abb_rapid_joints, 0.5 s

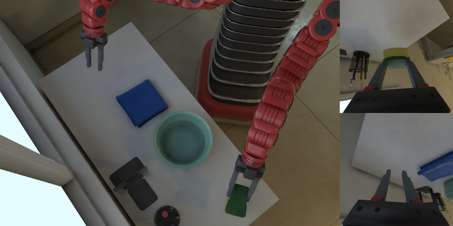R joints 50 14 28 22 75 -36 -32, 395 -634 95, 47 -9 -88, 18 98 0, 32. L joints -23 17 -2 18 -15 -27 15, 784 -83 102, 69 -10 -71, 13 99 -1, 49. Torso joints 691. Camera 883 -289 1169, -30 -4 -95, -14 99 0
T_ROB_R: MoveAbsJ [50.0,13.7,28.4,22.1,74.8,-35.6,-32.3], vmax, fine, tool0;
T_ROB_R: g_MoveTo 31.9;
T_ROB_L: MoveAbsJ [-23.4,17.4,-2.0,17.7,-14.8,-26.6,15.1], vmax, fine, tool0;
T_ROB_L: g_MoveTo 49.0;
Set_torso [690.8];

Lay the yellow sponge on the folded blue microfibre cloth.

T_ROB_R: MoveAbsJ [50.0,13.7,28.4,22.1,74.8,-35.6,-32.2], vmax, fine, tool0;
T_ROB_L: MoveAbsJ [-32.7,16.0,-4.8,22.7,-18.4,-31.6,8.5], vmax, fine, tool0;
T_ROB_L: g_MoveTo 47.9;
